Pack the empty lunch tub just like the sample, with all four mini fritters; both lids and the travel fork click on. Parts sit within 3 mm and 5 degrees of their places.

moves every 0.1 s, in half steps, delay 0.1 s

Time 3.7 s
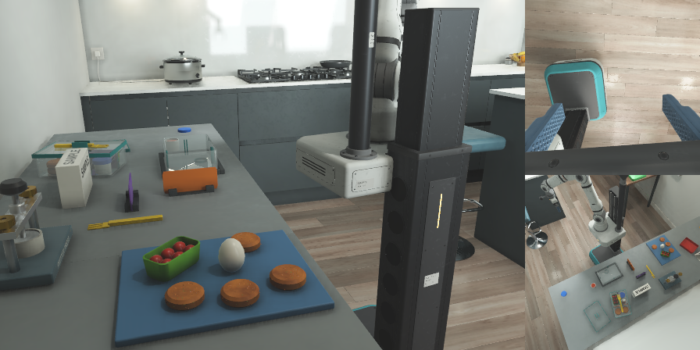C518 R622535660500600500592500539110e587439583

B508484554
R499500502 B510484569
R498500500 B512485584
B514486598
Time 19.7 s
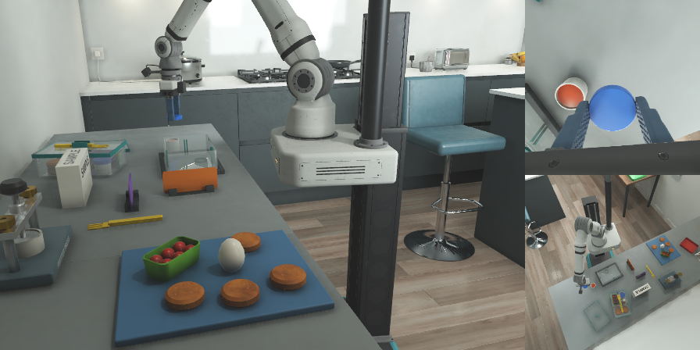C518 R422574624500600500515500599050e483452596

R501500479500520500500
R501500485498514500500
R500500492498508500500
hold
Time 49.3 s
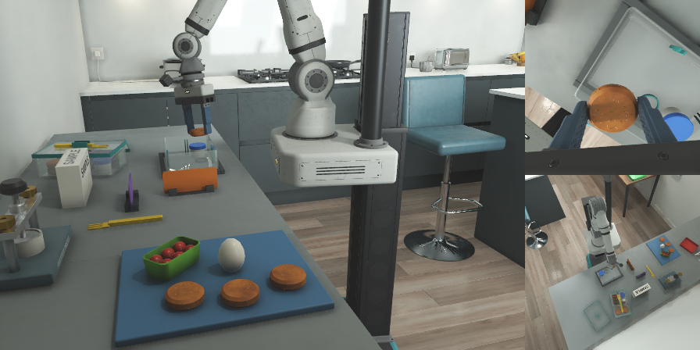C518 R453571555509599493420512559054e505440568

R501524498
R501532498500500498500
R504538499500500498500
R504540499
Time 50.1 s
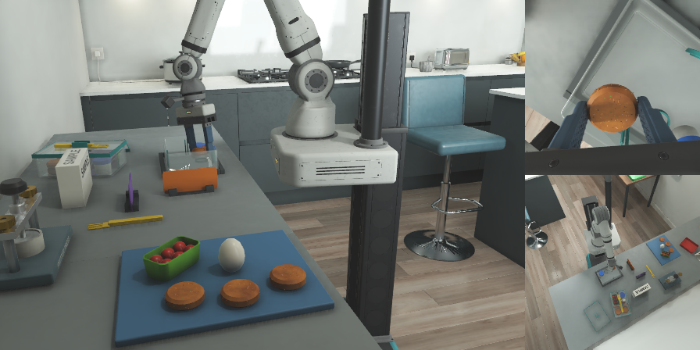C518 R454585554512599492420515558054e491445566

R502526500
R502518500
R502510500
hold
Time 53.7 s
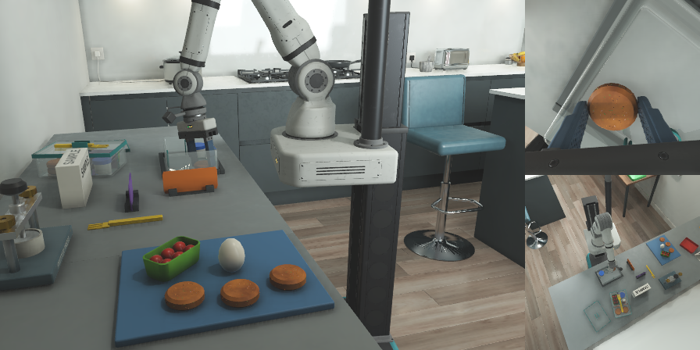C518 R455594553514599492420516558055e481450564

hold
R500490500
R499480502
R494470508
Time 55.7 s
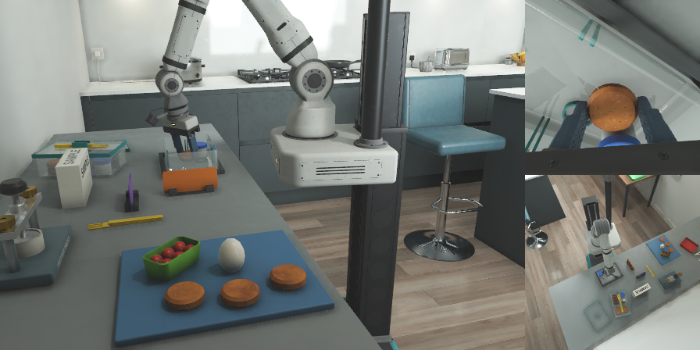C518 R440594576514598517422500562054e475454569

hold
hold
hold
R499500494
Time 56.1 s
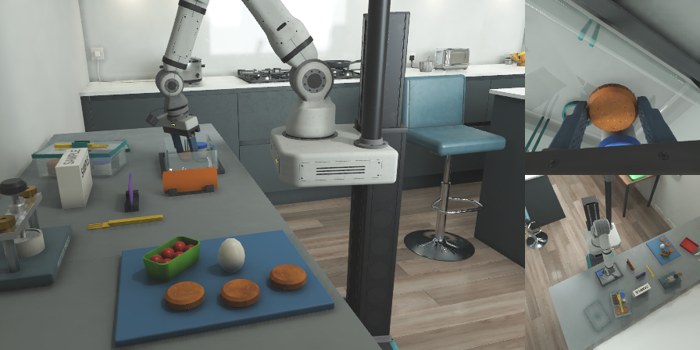C518 R440594576514598517422500562054e475454569

R497494488
R498488482
R501484477
R506480472
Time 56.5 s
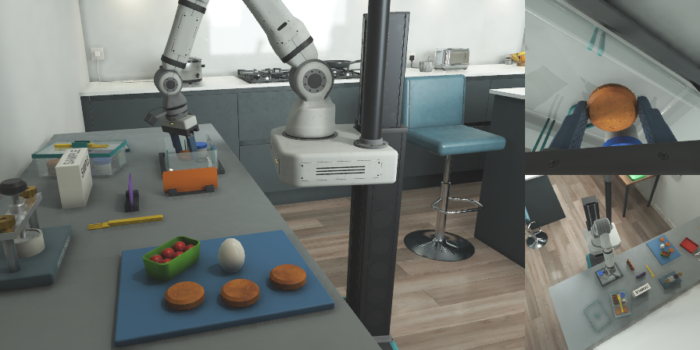C518 R440593574514598517422500562054e475454568

R511480467
R517484465496500499500
R523490466489498498500
R526496469485498499500
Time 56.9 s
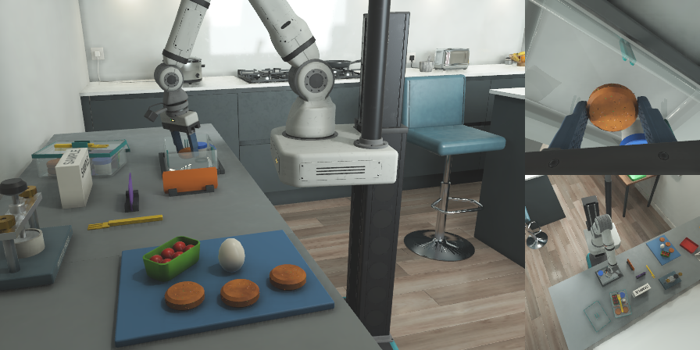C518 R442589567514598516422501562054e479451565

R528502469482498500500
R529504467480498501500
R530504468480498501500
R530504470482498500500
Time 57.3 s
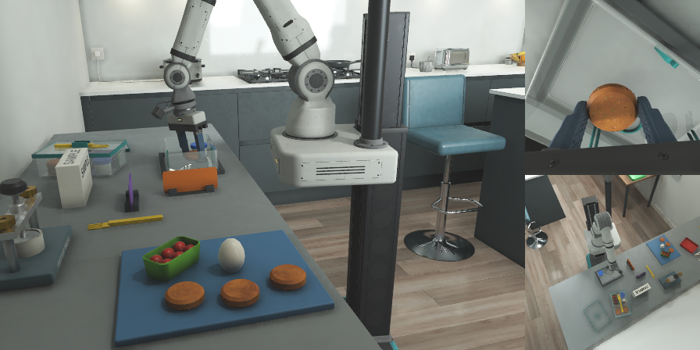C518 R448590560513599503421509560054e483449565

R525502474484498500500
R520502479487498499500
R513500485490498500500
R508500492
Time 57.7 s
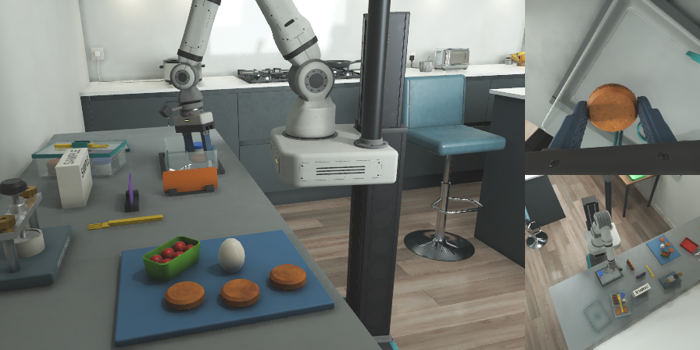C518 R453590555514599493420515558054e484448565

hold
R500500500
hold
hold
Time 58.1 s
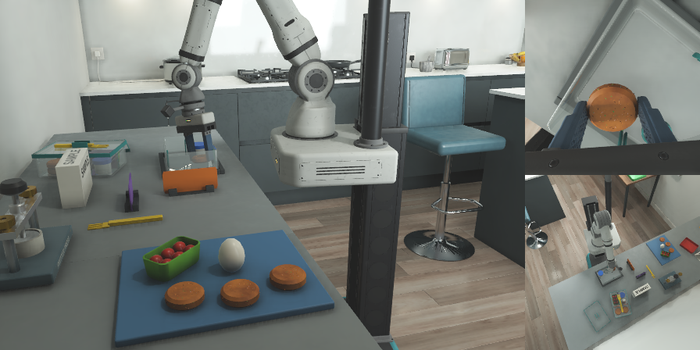C518 R454590554513599492419516557054e485448566

hold
R500500500
R502502500500502498500
R503506497
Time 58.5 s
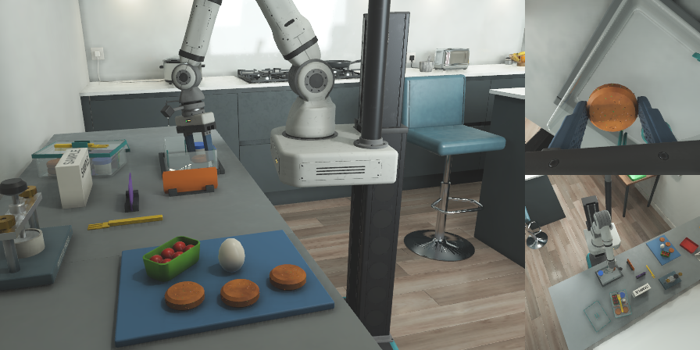C518 R454590554513599492419516557054e485448566

R503508497498504499500
R503508497
R504506499498504499500
R506508499
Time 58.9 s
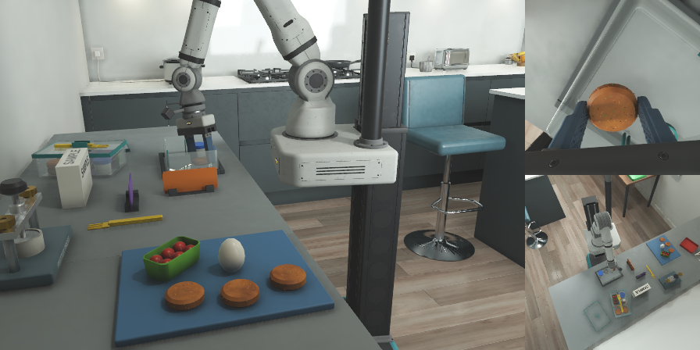C518 R454592554514598490421517559054e483449566

R504508499500502500500
R502508500
R502506500
R502504500
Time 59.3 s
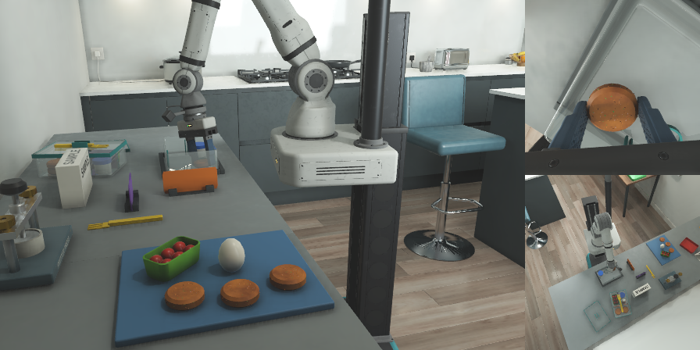C518 R455594554514598490422518560054e482450565

hold
hold
R500500500500500500514
R500500500500500500504
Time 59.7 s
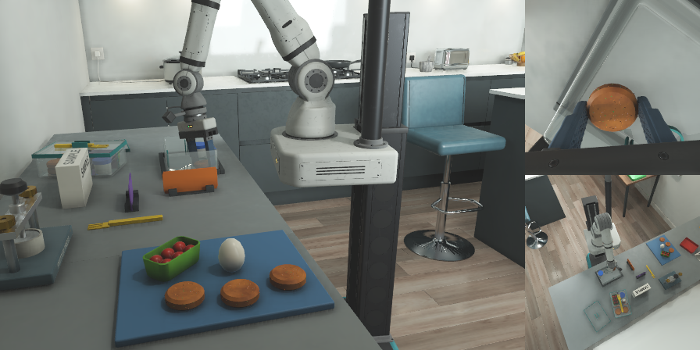C518 R455594554514598490422518560054e481450565

hold
hold
hold
hold
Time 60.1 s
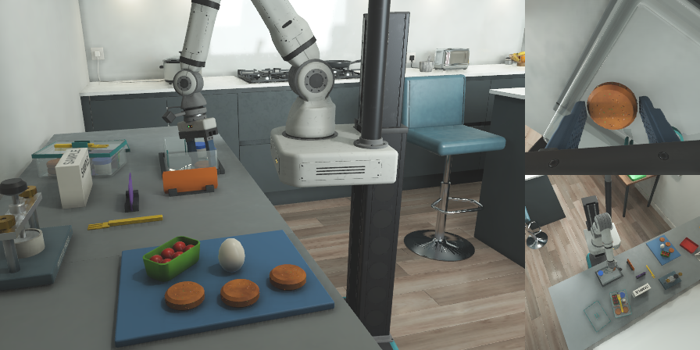C518 R455594554514598490422518560058e481450565

R500492500
R498484500
R497474503
R497468505
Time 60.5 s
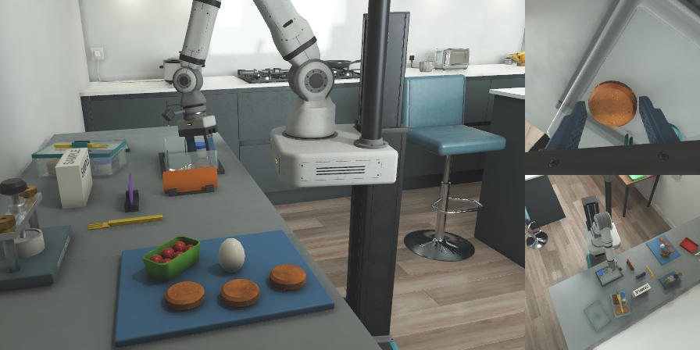C518 R455592554514598490422518560058e483449565

R494462510
R491460516500502500497
R490468527502508501500
R490480535505514505500
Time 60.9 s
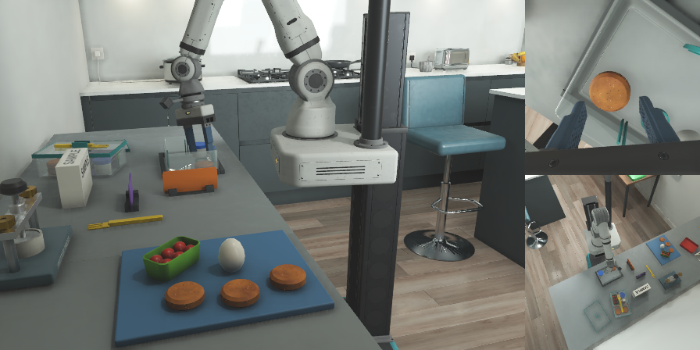C518 R453584556514598490422518561058e489446568

R490492545508518506500
R489496550508520506497
R489496552508520506500
R489496550508518506497
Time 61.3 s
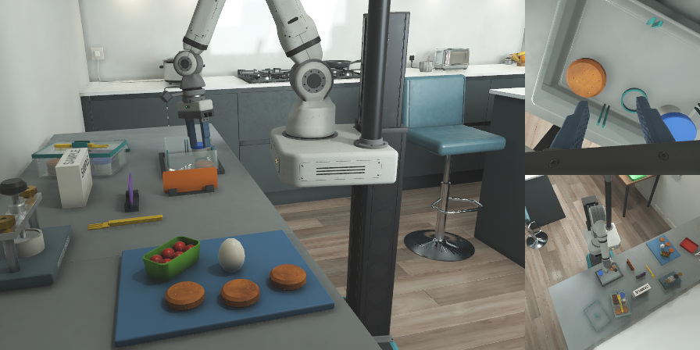C518 R451582566509599493430511571052e493444571

R491498549508518506500
R491500549508520506497
R489502552508520506500
R491504549508518506497
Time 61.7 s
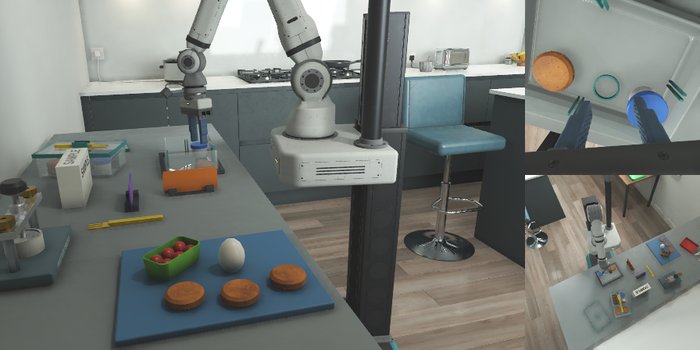C518 R449582576503600497441505580046e494443575

R491508543505510505500
R494512534502504501497
R494512526
R494510518502500500497
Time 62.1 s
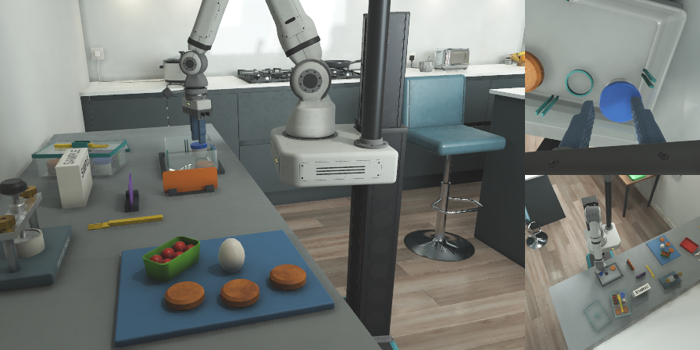C518 R447584585501600499446501584040e493444578

R496506509
R499504504500500500497
R499502504500500500500
R500500502500500500497
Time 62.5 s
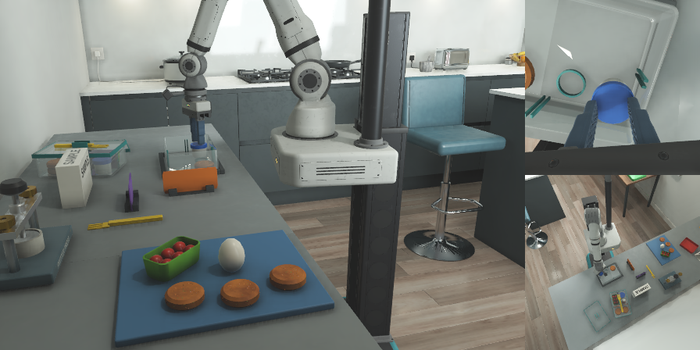C518 R447585586501600500446501584033e491445579

hold
R500500500500500500497
hold
R500500498500500500497
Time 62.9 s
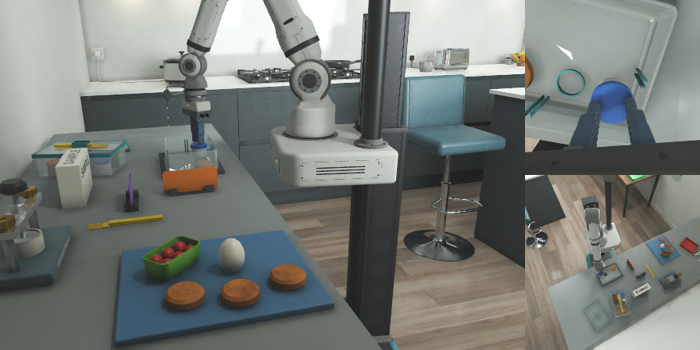C518 R447585586501600500446501584027e491445580

hold
R500500500500500500497
hold
R500500500500500500495
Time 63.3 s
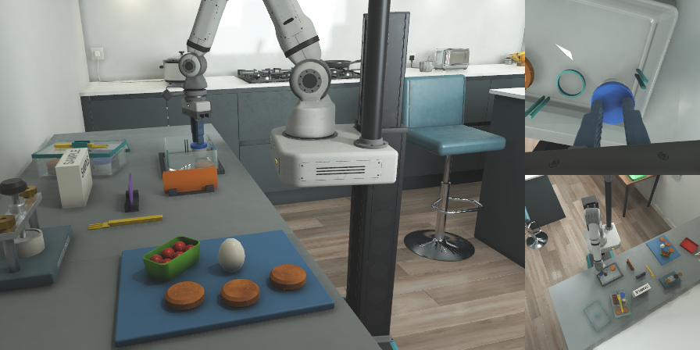C518 R447585586501600500446501584021e491445579

hold
R500502500
R500504500
R500504500
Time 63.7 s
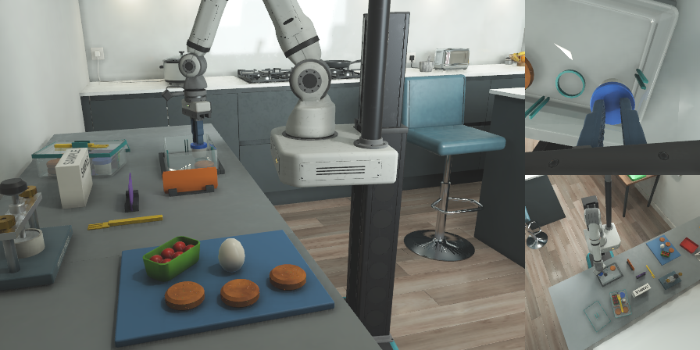C518 R447586586501600500446501584016e491445579

R500504500
R500504500
R500500500
hold
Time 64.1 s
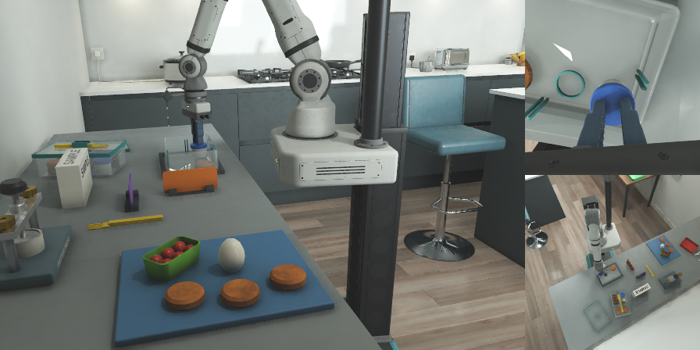C518 R447586586501600500446501584016e490445580

hold
hold
hold
hold
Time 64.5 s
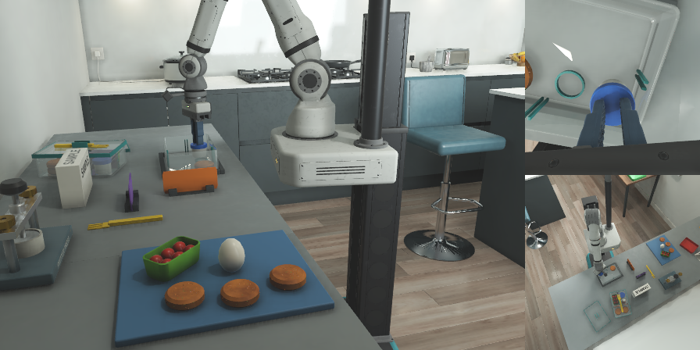C518 R447586586501600500446501584016e490445580

hold
R500500498
hold
R499502496
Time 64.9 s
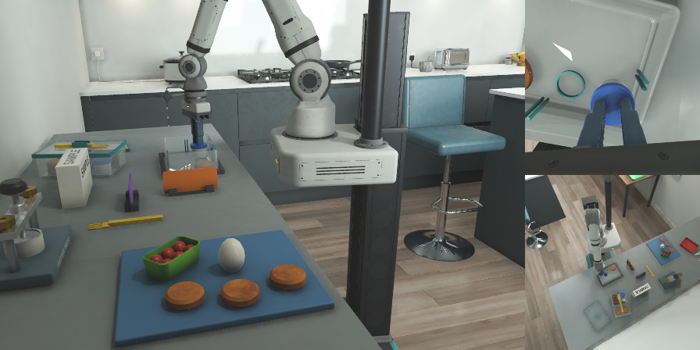C518 R447586586501600500446501584016e490445579

R501502496
R501502496
R501502496
hold
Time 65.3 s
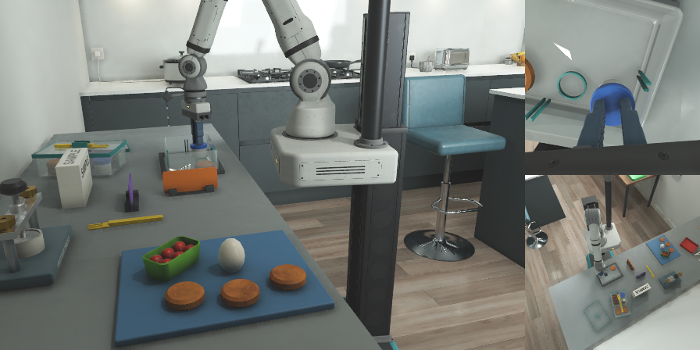C518 R447586585501600500446500584016e490445579

R499502496
R499502496
R501502496
hold
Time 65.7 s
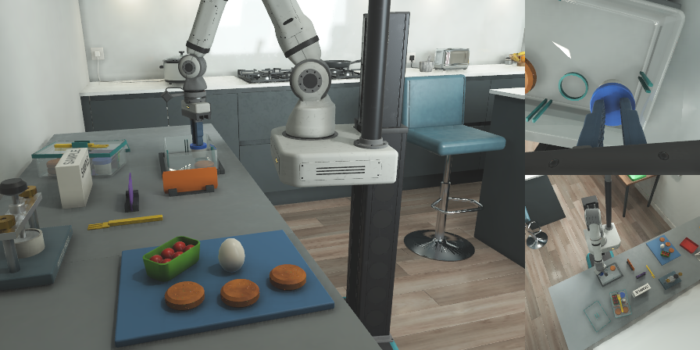C518 R447586585501600500446500584016e490445579

hold
hold
R500486500
R500470498500500500505
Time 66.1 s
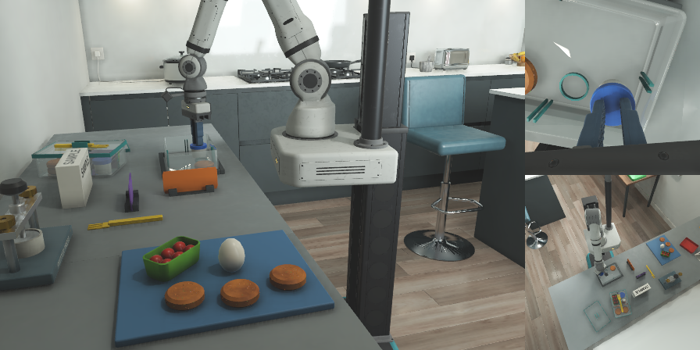C518 R447586585501600500446500584016e490445579

R500450498
R501438496500500500507
R505432485
R513438466500498500500
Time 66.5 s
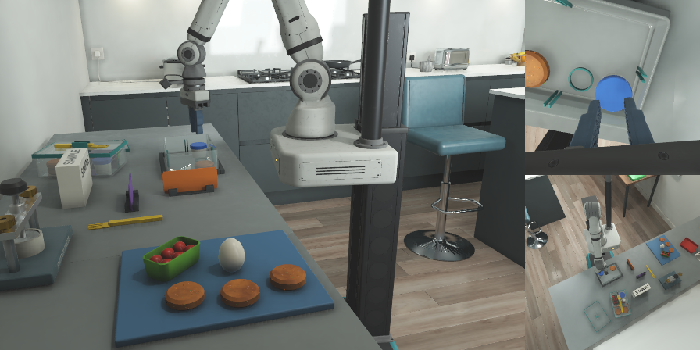C518 R447575584501600500446500584026e499442577

R521458440500496500500
R526482418500494500505
R531496403500494498500
R534500398500494498503
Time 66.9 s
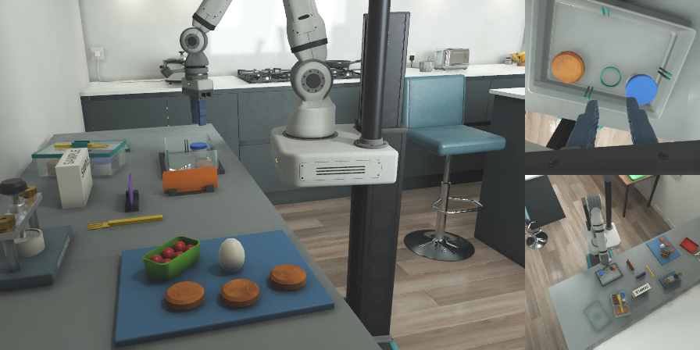C518 R451568571500600501444500583031e511438573

R536502397498494500500
R534500398498494500500
R534500398498492500500
R534500398498492499505
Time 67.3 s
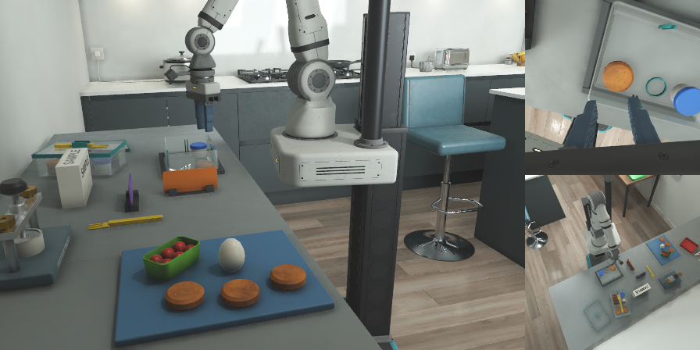C518 R458568549500600501440499580034e515438568

R534502398498494499500
R534502398498494499503
R533504396498494500500
R534502398498494500500
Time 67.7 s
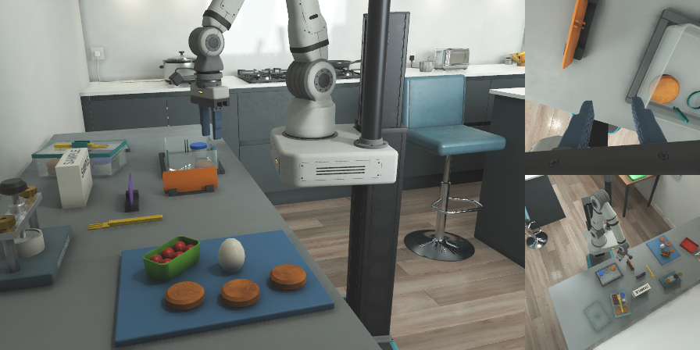C518 R465568528500600501436500577042e515438562

R534502398498494499500
R533502396498494499505
R533502396500492498500
R531502396500492500503
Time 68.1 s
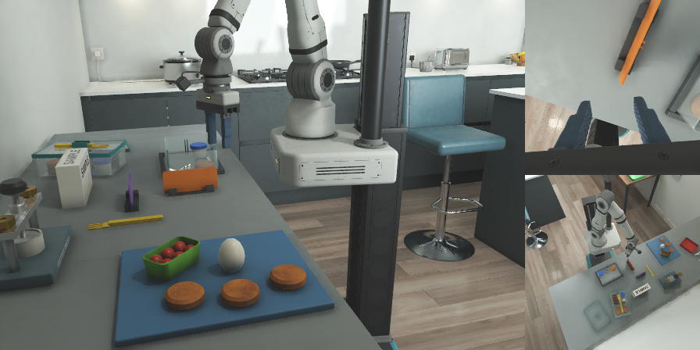C518 R472568507500600501433500574047e514439554

R531502396498494500500
R531504396498494499500
R533504396498494499500
R533504394498494500505
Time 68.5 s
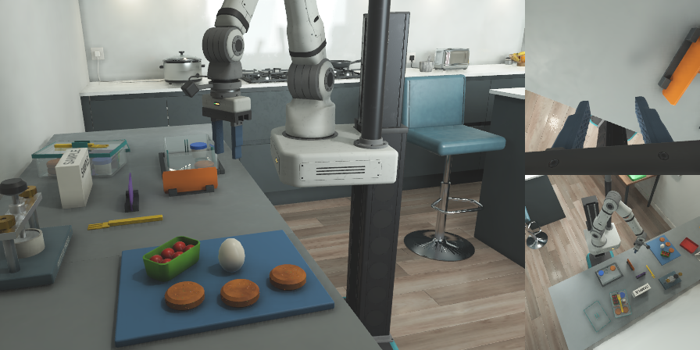C518 R479568486500600501429500571050e513443543

R533502394498494500500
R531502396500494498503
R530502399500492498500
R530502399498492500500
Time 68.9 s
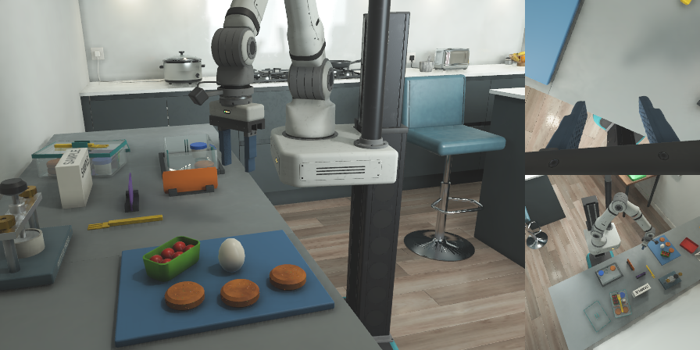C518 R486569465500600501427500568058e513448530

R532500398498494500500
R534500400498494500505
R534502398500494500500
R534502398500494500503
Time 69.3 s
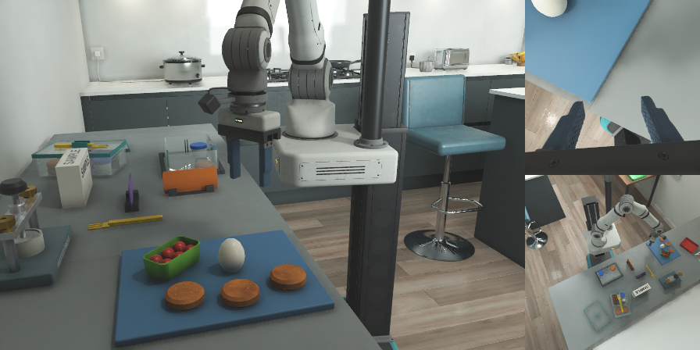C518 R492569444500600500423500564063e514455517

R532500398498494499500
R532500400498494499500
R534500398498494500500
R534506398498494500504
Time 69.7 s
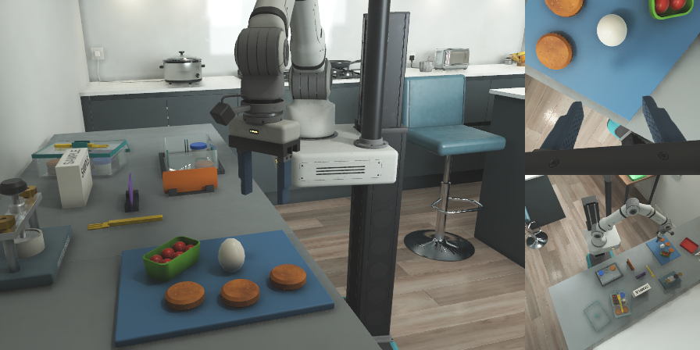C518 R499569423500600501421500561066e516465504

R532518406500494500500
R527534420500496500500
R519548442
R510554465
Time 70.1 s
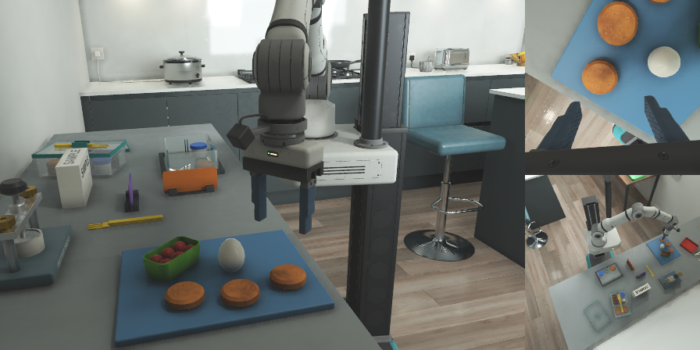C518 R505574404500600501419499558070e519480491

R506546480
R503536487
R503520493
hold
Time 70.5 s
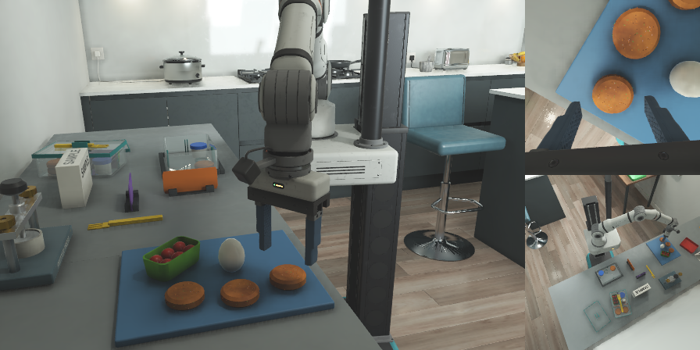C518 R507583400500600501419500558070e519489485

R500500500
R500500500
hold
hold
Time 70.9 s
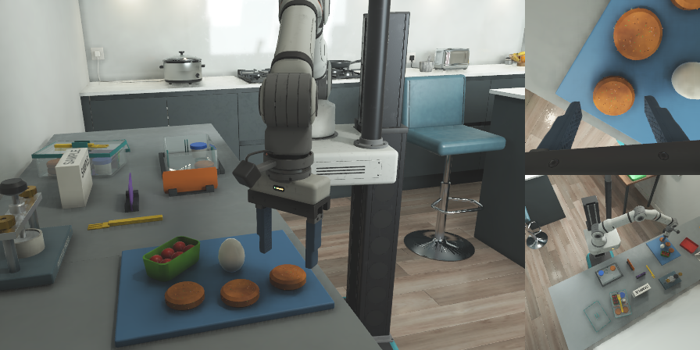C518 R507583400500600500419500558070e519489485

R500506502
R500514502500498500500
R500524500
R498528500
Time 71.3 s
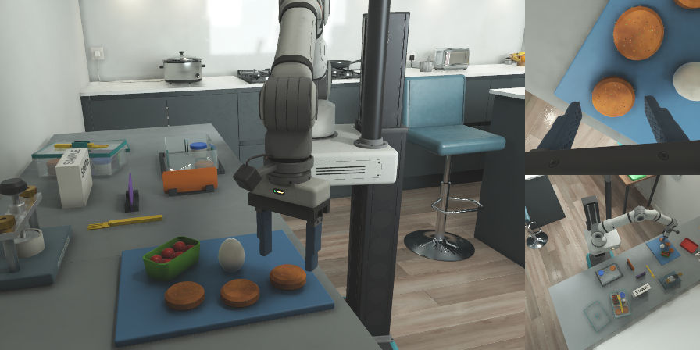C518 R507585400500600500418500557070e519490485

R499530502500500498500
R500530502
R500526502
R500518502
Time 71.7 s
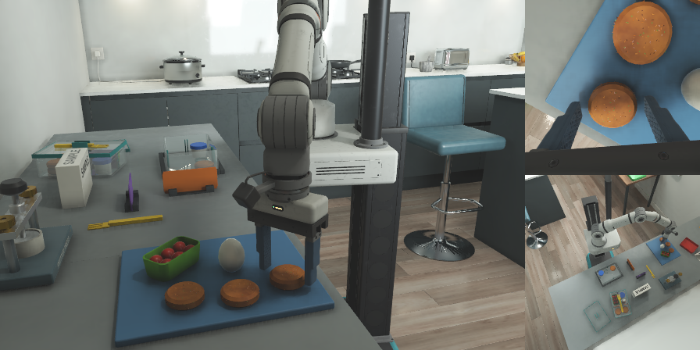C518 R507591400501600500418501557070e519492484

R500508500
R500502500
hold
hold
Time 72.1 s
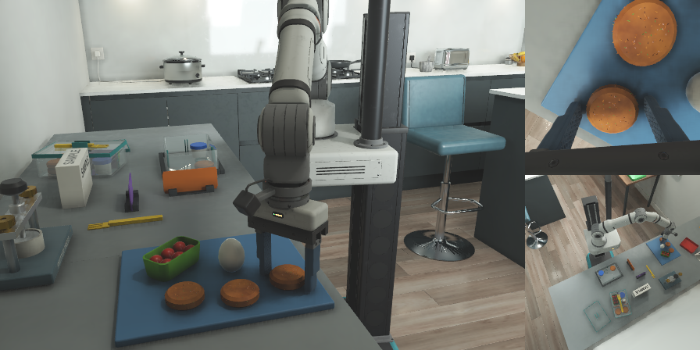C518 R507593401501600500418501557070e519494483

hold
hold
R500500500500500500497
hold
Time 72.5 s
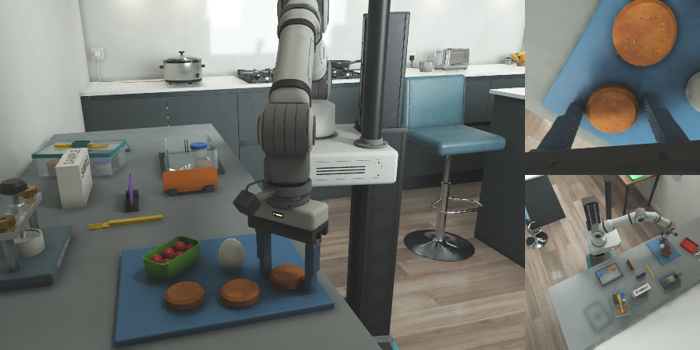C518 R507593401501600500418501557070e519493483

hold
hold
R500498500498500500497
hold
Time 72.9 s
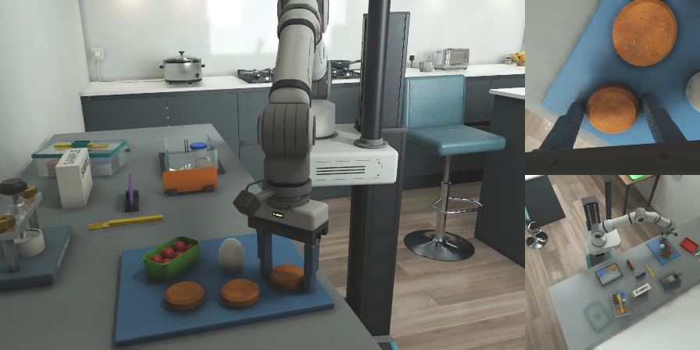C518 R507593401501600500418501557064e519493483

R500500500500500500497
hold
R500500500500500500497
R500498502500500500500
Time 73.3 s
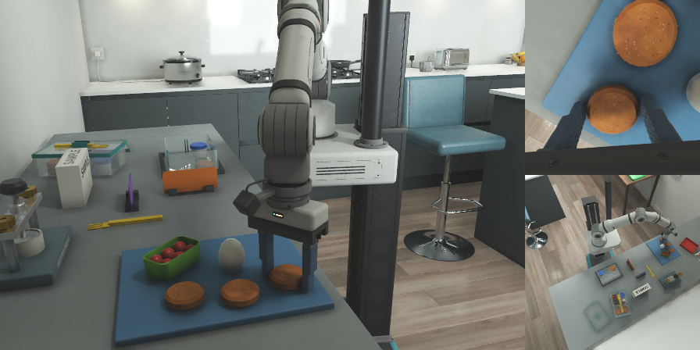C518 R507593400501600500418501557058e519493483

R500498502500500500497
hold
R500500500500500500497
hold
